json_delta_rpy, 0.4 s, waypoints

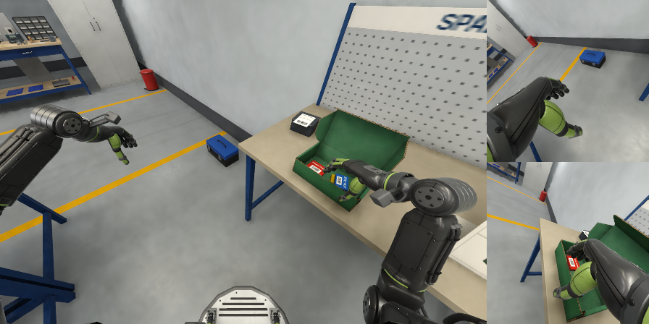R 410 -282 125, 25 21 -94, 93 21 30, 79, tips 15 0 125, 21 94 125, 4 94 125, -13 95 122, -28 96 107. L 548 418 134, 1 -12 -99, -98 -21 1, 80, tips 15 1 124, 21 -94 125, 4 -94 126, -13 -95 122, -27 -96 107. Base. Head 0 45. Camera 102 2 530, 71 0 -71, 0 -100 0

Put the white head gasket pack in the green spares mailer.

{"right": {"position": {"x": 0.4, "y": -0.2, "z": -0.3}, "thumb": {"thumb_x": 0.1, "thumb_y": -0.2, "thumb_z": -0.2}, "index": {"index_x": 0.0, "index_y": 0.1, "index_z": 0.0}, "middle": {"middle_x": 0.0, "middle_y": 0.2, "middle_z": 0.0}, "ring": {"ring_x": -0.1, "ring_y": 0.5, "ring_z": 0.0}, "little": {"little_x": -0.1, "little_y": -0.1, "little_z": 0.1}}, "left": {"position": {"x": 0.4, "y": -0.2, "z": -0.1}, "thumb": {"thumb_x": 0.0, "thumb_y": -0.1, "thumb_z": 0.0}, "index": {"index_x": 0.0, "index_y": -0.2, "index_z": 0.0}, "middle": {"middle_x": 0.0, "middle_y": -0.2, "middle_z": 0.0}, "ring": {"ring_x": 0.0, "ring_y": -0.2, "ring_z": 0.0}, "little": {"little_x": 0.0, "little_y": 0.0, "little_z": 0.2}}, "base": {"forward": 37.8, "left": 16.0, "turn_left": -10.7}}
